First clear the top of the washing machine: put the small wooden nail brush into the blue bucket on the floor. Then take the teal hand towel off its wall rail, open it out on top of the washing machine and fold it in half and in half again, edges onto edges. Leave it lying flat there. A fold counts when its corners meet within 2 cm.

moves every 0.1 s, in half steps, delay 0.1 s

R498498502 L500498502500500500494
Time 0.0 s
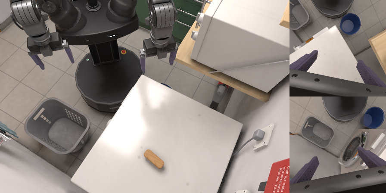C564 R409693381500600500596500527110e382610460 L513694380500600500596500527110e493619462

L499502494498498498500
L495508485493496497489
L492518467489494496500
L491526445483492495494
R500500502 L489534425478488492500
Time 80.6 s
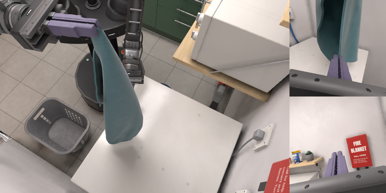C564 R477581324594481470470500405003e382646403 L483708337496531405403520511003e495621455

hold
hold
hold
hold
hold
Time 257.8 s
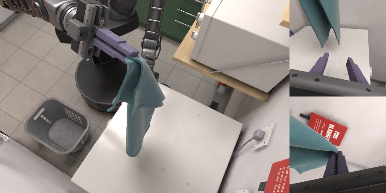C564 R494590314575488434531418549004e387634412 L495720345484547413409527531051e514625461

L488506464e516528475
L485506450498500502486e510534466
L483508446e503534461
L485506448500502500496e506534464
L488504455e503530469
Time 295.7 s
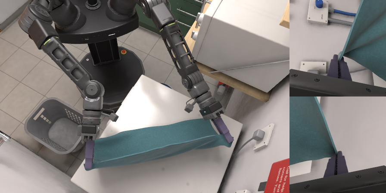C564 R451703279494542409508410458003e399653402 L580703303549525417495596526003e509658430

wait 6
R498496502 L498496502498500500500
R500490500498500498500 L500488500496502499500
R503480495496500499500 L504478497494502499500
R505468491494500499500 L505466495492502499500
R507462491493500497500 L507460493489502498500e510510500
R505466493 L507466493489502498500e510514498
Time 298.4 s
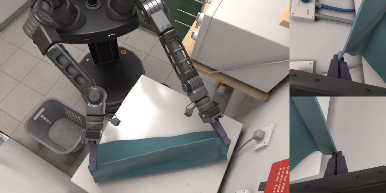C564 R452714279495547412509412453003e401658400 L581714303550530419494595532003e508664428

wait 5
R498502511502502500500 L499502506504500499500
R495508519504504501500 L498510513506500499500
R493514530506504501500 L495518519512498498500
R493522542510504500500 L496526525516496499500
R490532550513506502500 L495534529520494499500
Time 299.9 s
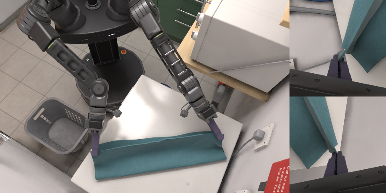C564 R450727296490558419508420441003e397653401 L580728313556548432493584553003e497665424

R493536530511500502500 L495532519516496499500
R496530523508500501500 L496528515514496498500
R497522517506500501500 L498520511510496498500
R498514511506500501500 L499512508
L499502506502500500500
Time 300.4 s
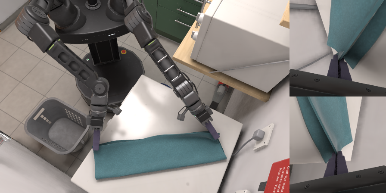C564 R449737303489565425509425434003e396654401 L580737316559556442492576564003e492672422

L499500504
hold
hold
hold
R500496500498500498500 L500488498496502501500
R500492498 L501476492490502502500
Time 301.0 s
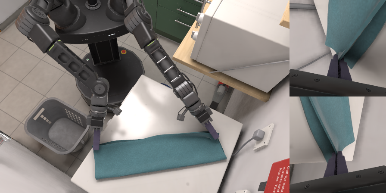C564 R449738303489566426509426433003e396654401 L580738317559556442492576565003e492673422

R501488492498500500500 L501460484484504503500
R502484487496500501500 L500448476478508502500
R504482485494500499500 L501440469472510503500
R503480483493500497500 L502438465470512503500
R503478479492500499500 L502442463468514503500
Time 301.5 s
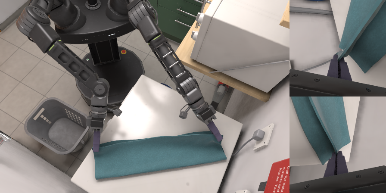C564 R449735300489563423508424436003e397654401 L580727311555546430493585552003e498666424

R502478477492500499500 L499448462468514501500
R501484484 L498468466476512502500
R500492488498500498500 L500492478486510502500
R499502496 L501520492496504501500
R498508502500500500500 L500540502504500501500
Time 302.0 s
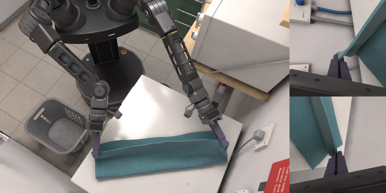C564 R450731295490560420507421440003e398655400 L580717301546530417495595532003e513667429

R497512507502500502500 L498550513512498500500
R496514513504500501500 L498548523518494499500
R495514519506500501500 L496544533524490498500
R494514521508500501500 L497536539526488498500
R494516523508500501500 L497528543526488498500
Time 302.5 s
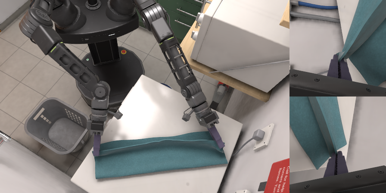C564 R450734297489562422508422438003e398656400 L580731305549541423494590544003e507671426

R494514521508500501500 L497524541526488496500
R494512521506500501500 L496520537524488496500
R496510521506500501500 L496516533520490497500
R496506515 L497510527513492496500
R498504511504500499500 L499506518510494496500
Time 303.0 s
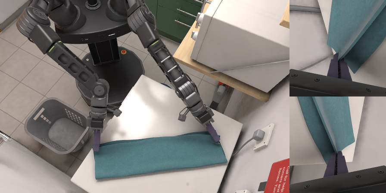C564 R449738303489567426509427433003e397655400 L580738315557555439492578562003e495673422

hold
L499500504
hold
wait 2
R499498504 L499498506
R499500506 L497498509
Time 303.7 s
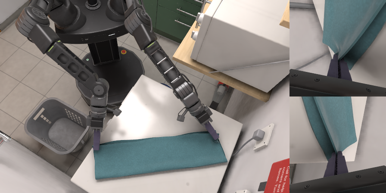C564 R448739304489568427509428431003e396654400 L580739317560556443491576565003e492674422

L497500509
R499500504500500500513 L497500509500500500513
hold
L499498504
hold
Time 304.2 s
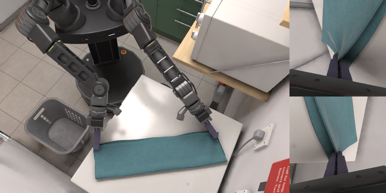C564 R448739304489568427509428431003e396654400 L580739318560556442491576565009e491673422

hold
hold
hold
R499496504 L497496505
R499494508 L493494507
R500492512 L490490512
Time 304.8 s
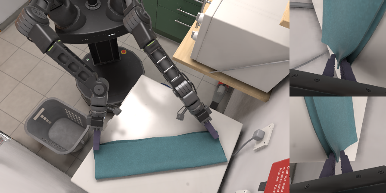C564 R448739305489568427509428431016e396654400 L579739318559556442491576565016e491672422

R503488516 L487486517
R501482520e494492501 L481480519
R502476526 L477476522
R501468528 L474470525
R503462532 L474466529
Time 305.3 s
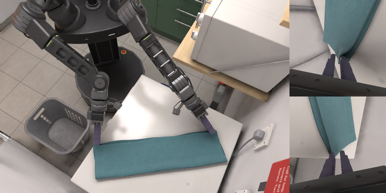C564 R449735310489568427509428431016e394650402 L574735323559556442491576565016e486664423

R503460532 L476464526
R503464528 L478468524
R501472520 L485474517
R502482514 L490484512
R501490508 L495492507
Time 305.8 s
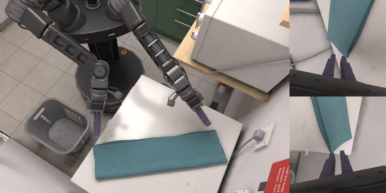C564 R450726317489568427509428431016e392643406 L569727329559556442491576565016e480652427

hold
hold
hold
R498498502499502496500 L492496499497498505505
R496496503498502490500 L481496497494496511510
R492492503499504484500 L468494493487494518500
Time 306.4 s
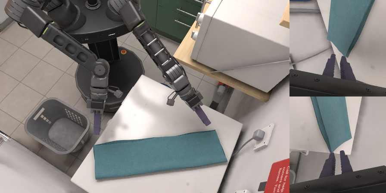C564 R450725317490568427508428431016e392642406 L568726329559557442490576564016e479651427

R491488506500506476500 L458492489482492523512
R489486506501506469500 L447492487477490530500
R487484506500508465500 L441492486474488537505
R487484506500508464500 L436490485474486539500
R487484506502508463500 L436490483472486539506
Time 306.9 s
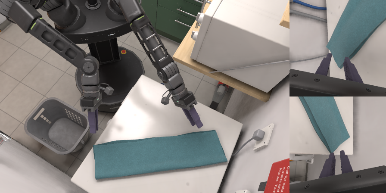C564 R448722318502569427486428432016e382638409 L555725325549559436464581547036e480644431

R487484506502508463500 L436490481472488537500
R487484506502508463495 L440492482474488537504
R486484502504506463500 L439496478476488539500
R484484501508506464493 L441502474478488540505
R480486499512506465500 L443508465481488542500
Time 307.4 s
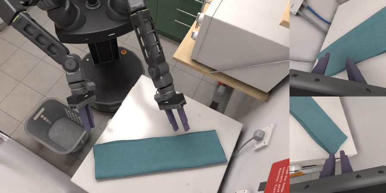C564 R444718319521566428456440433016e370633414 L538723319537558427431570521046e485638435

R479488496514506465500e459502511 L447512460481488544504
R479490494516504465500e461506509 L446516459483488543500
R479486494518504464492e463508508 L446518457483488543505
R479484496518504464500 L444520455485488545500
R479486496517504467500 L448518456485488545500e521544480
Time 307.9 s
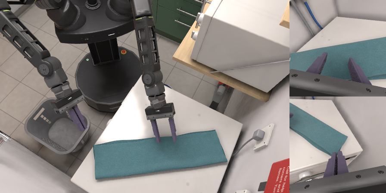C564 R438715318540566436437469429000e359633418 L522728308522557421407537501060e493644433

R481490495515502469500 L451516462486490539500
R483490497514502473500 L462512468487492533500
R487490498509502480500 L474508478490494524500
R496494501506500487500 L485502486494496515500
R498496500 L493500495
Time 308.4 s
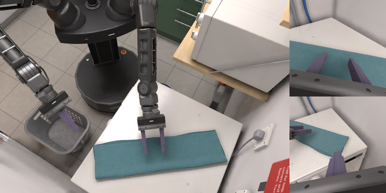C564 R433712316555561443430497429000e345644418 L510732298511554416401503488060e499653429

hold
L500498502498500500500
hold
hold
hold
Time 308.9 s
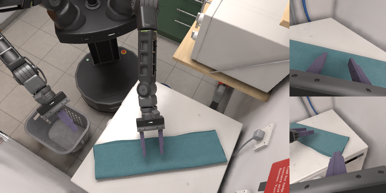C564 R433712316556561444430500429000e343647417 L509732297511553416401500487060e500655428

hold
R503498504 L503498504
hold
hold
L501500504
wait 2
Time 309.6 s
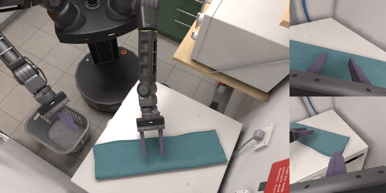C564 R433712316556561444430500429000e343646417 L509732297510553416401500488060e500655428

L503502504
L503506504
L505514503
L505520503
L507522503
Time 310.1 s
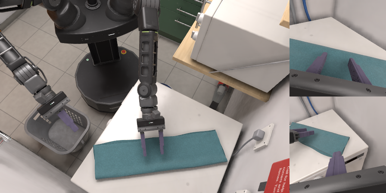C564 R433712316556561444430500429000e343646417 L510734297511553416401500488060e501656428

L507522503
L505516503
L503508504
L501504504
hold
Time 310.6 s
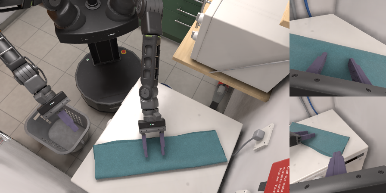C564 R433712316556561444430500429000e343646417 L511740297511553416401500488060e504660428

hold
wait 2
L500502502
L500504502
L501504504
L501504504
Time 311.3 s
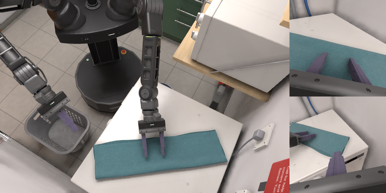C564 R433712316556561444430500429000e343646417 L511741297511553416401500488060e505661428

hold
L500504502
L500506502
R502498502
L501506504
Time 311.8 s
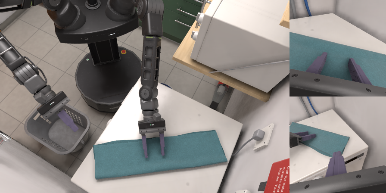C564 R433712316556561444430500429000e343647417 L511741297511552416401500487060e505662428

L501506504502500500490
L501508504502500500490
L501508504500500500490
L501508504500500500490
L499508504
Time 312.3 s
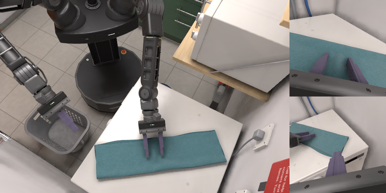C564 R433712316556561444430500429000e343647417 L511741297511552415401500487051e506662428

hold
hold
hold
L501508504502502502490
L501508504502502502490
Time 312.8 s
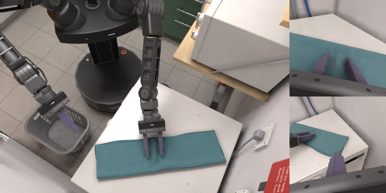C564 R433712316556561444430500429000e343647417 L511741297511552415401500487044e506662428

L499508504502500500496
hold
hold
hold
hold
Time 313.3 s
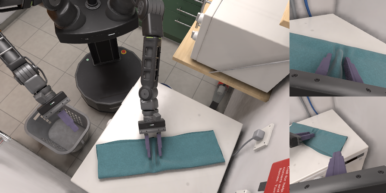C564 R433712316556561444430500429000e343647417 L511741297511552415401501488036e506662428

hold
L499508504502500502490
L499508504502500502490
L499508506502500500496
hold
hold
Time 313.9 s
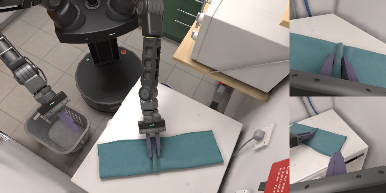C564 R433712316556561444430500429000e343647417 L511741297511552415401501487024e505662428

hold
L499508504502502502490
L499508504502502502490
L499510506502500502495
hold
L499508504
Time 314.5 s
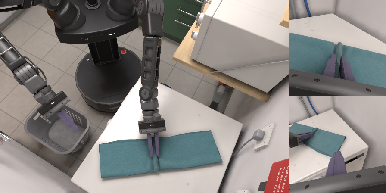C564 R433712316556561444430500429000e343647417 L511741297511552415401500488014e506662428

hold
L499508506502500500493
L499508506502500500493
L499510504502502502495
L499510504502502502495
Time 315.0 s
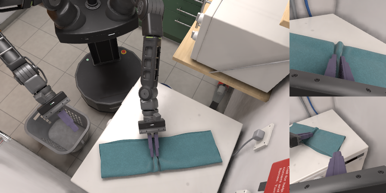C564 R433712316556561444430500429000e343647417 L511741297511552415401500487011e505662428

L499508506502500500495
hold
hold
hold
hold
L499496504
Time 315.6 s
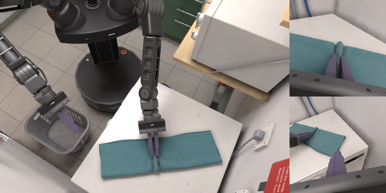C564 R433712316556561444430500429000e343647417 L511741297511552415401500487010e506662428

L495490505
L491478506
L489460504500502502500
L484442503
L478434504502502500500
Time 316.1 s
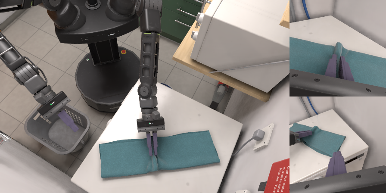C564 R433712316556561444430500429000e343646417 L509734297510553416401499488010e503658428

L472428505
L470424503500502500500
L466424504
L464424504498502500500
L458426505
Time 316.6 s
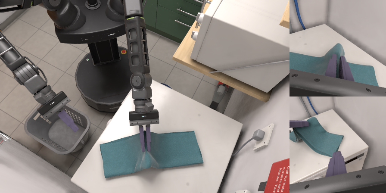C564 R433712316556561444430500429000e343646417 L500714297507553416400499491010e487644431

L456432505500502498500
L450434505500504498500
L448436505498504500500
L448436503498504500500
L448436503
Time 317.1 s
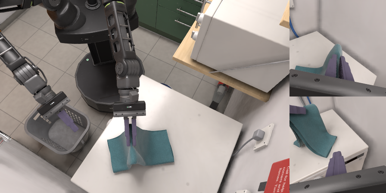C564 R433712316556561444430500429000e343646417 L487696298505552415400499494010e469638436

L450438505498502500500
L452440504498502500500
L458442503
L464444502
L474444502
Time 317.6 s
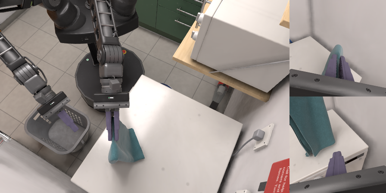C564 R433712316556561444430500429000e343646417 L473679298504551414400499495009e458637440

L482446503498502498500
L490454504
L496462503
L498472502
L501482504
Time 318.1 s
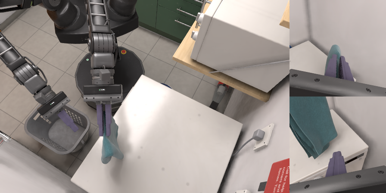C564 R433712316556561444430500429000e343646417 L469667298503551414400500496009e456637441

L501490504
hold
hold
hold
hold
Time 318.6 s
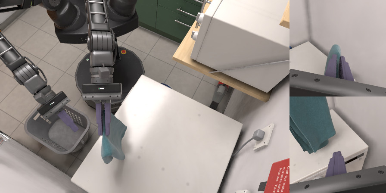C564 R433712316556561444430500429000e343646417 L469665298503551414400500496009e456637441

hold
hold
hold
hold
hold
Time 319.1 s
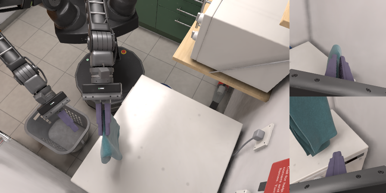C564 R433712316556561444430500429000e343646417 L469665298503551414400500496009e456637441

hold
hold
hold
hold
hold
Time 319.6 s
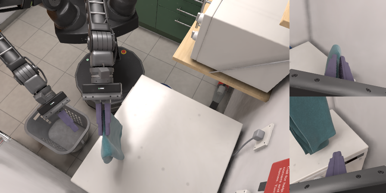C564 R433712316556561444430500429000e343646417 L469665298503551414400500496009e456637441

hold
hold
hold
hold
hold
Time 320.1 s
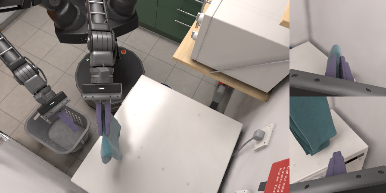C564 R433712316556561444430500429000e343646417 L469665298503551414400500496009e456637441

hold
hold
hold
hold
hold
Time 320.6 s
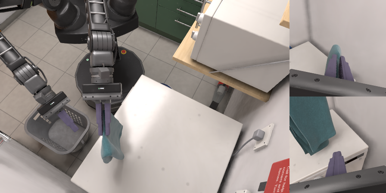C564 R433712316556561444430500429000e343646417 L469665298503551414400500496009e456637441

hold
hold
hold
hold
hold
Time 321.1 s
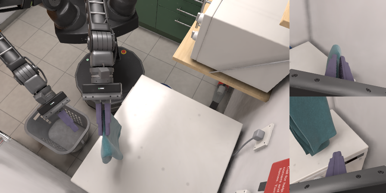C564 R433712316556561444430500429000e343646417 L469665298503551414400500496009e456637441

hold
hold
hold
hold
hold
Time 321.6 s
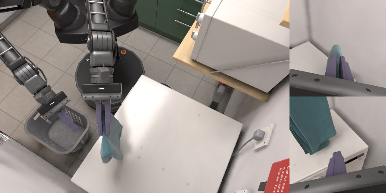C564 R433712316556561444430500429000e343646417 L469665298503551414400500496009e456637441

hold
hold
hold
hold
hold
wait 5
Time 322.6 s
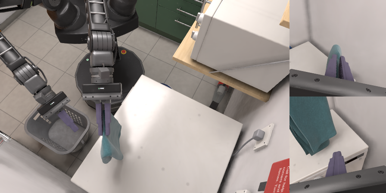C564 R433712316556561444430500429000e343646417 L469665298503551414400500496009e456637441

hold
hold
hold
hold
hold
hold
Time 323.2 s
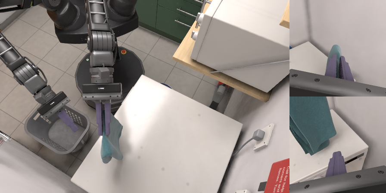C564 R433712316556561444430500429000e343646417 L469665298503551414400500496009e456637441

L507498503
L511502504498500500500
L517506503494500501500
L521508504492500501500
L527512505494500499500
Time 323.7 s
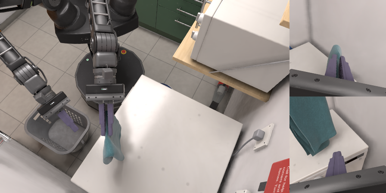C564 R433712316557561444430500429000e343646417 L472667298503548413400500496009e457636441

L527518505494500499500
L527520503494500499500
L527522503496500501500
L527524505498500500500
L525522506498500500500
